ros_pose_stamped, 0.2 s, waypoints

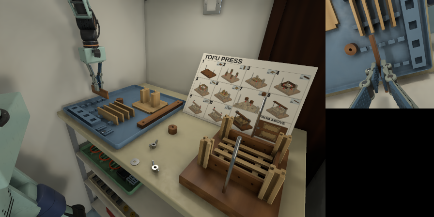R 333 420 109, 1 0 -100, -93 -36 -1, 7. Base. Camera 232 -384 382, 45 77 -46, 87 -49 2
pose: {position: {x: 0.3331, y: 0.4197, z: 0.1090}, orientation: {x: -0.824, y: 0.567, z: -0.002, w: 0.002}}
gripper: {position: 0.0068}
base: {forward: 0.0000, left: 0.0000, turn_left: 0.000}

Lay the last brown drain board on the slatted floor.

pose: {position: {x: 0.3464, y: 0.3906, z: 0.1340}, orientation: {x: -0.801, y: 0.599, z: 0.002, w: 0.002}}
gripper: {position: 0.0002}
base: {forward: -0.0001, left: -0.0002, turn_left: 0.000}
